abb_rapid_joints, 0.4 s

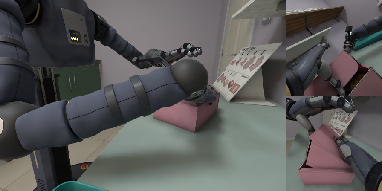R joints 29 23 -25 91 82 -66 -17, 532 -42 856, -21 58 -79, 67 67 32, 31, tips 54 103 78, 27 143 97, 4 153 102, -18 145 98, -30 104 102. L joints 45 42 -66 120 6 -23 44, 510 -22 945, 52 -52 -68, -35 59 -73, 96, tips 14 37 106, 21 -130 106, 4 -130 108, -12 -131 104, -30 -124 85. Torso joints 645. Base. Camera 496 -507 1011, -22 94 -27, 97 24 1
T_ROB_R: MoveAbsJ [29.4,23.0,-24.9,91.0,82.0,-66.1,-17.0], vmax, fine, tool0;
T_ROB_R: g_MoveTo 30.6;
T_ROB_R: Set_thumb [54.2,102.6,77.6];
T_ROB_R: Set_index [26.8,143.0,96.6];
T_ROB_R: Set_middle [4.4,153.5,102.0];
T_ROB_R: Set_ring [-17.6,144.8,97.5];
T_ROB_R: Set_little [-30.4,103.9,102.4];
T_ROB_L: MoveAbsJ [44.7,41.9,-65.6,120.4,6.3,-22.8,44.2], vmax, fine, tool0;
T_ROB_L: g_MoveTo 96.0;
T_ROB_L: Set_thumb [14.2,36.5,105.8];
T_ROB_L: Set_index [20.9,-130.1,106.4];
T_ROB_L: Set_middle [4.3,-130.5,107.9];
T_ROB_L: Set_ring [-12.2,-131.0,104.1];
T_ROB_L: Set_little [-30.4,-123.9,84.8];
Set_torso [645.2];
Set_base [0.0,0.0,0.0];

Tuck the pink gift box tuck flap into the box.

T_ROB_R: MoveAbsJ [29.1,23.2,-25.2,91.6,81.1,-65.6,-18.4], vmax, fine, tool0;
T_ROB_R: g_MoveTo 32.3;
T_ROB_R: Set_thumb [53.6,101.2,79.9];
T_ROB_R: Set_index [26.7,143.7,96.7];
T_ROB_R: Set_middle [4.5,153.5,101.9];
T_ROB_R: Set_ring [-17.7,144.5,97.9];
T_ROB_R: Set_little [-29.5,103.9,102.3];
T_ROB_L: MoveAbsJ [46.3,41.5,-66.6,119.8,7.9,-23.7,44.1], vmax, fine, tool0;
T_ROB_L: Set_thumb [12.8,33.6,107.7];
T_ROB_L: Set_index [21.3,-130.0,106.6];
T_ROB_L: Set_middle [4.3,-130.8,107.7];
T_ROB_L: Set_ring [-12.6,-130.7,104.3];
T_ROB_L: Set_little [-30.8,-125.2,83.9];
Set_base [0.2,0.0,0.0];
